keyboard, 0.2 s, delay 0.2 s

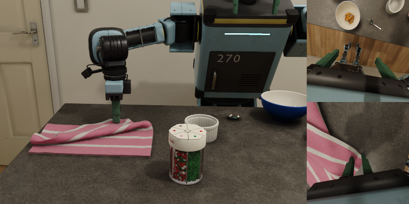R -109 366 854, 0 100 -1, -4 1 100, 22. L 318 67 1008, 0 100 0, -100 0 5, 110. Camera 1291, 0 35 94, 100 0 0

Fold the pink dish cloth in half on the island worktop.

R> x16
